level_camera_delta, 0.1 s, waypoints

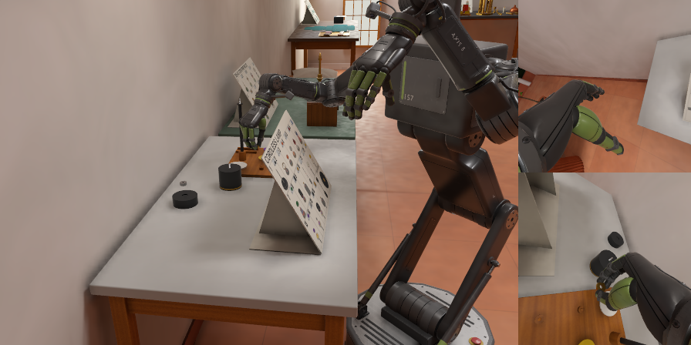R -31 588 1607, 1 100 0, -68 1 -73, 8, tips 16 34 124, 24 58 125, 6 57 125, -10 43 56, -22 42 51. L 211 273 950, 0 100 0, 82 0 57, 96, tips 15 12 123, 21 -106 124, 4 -106 125, -13 -107 122, -28 -104 102. Base. Camera 708, -1 40 92, 100 3 0

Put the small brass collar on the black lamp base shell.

R430510440499500501492t500511497i499495499m500494497r500500500l500500500 L501500500500500500500 B500500500
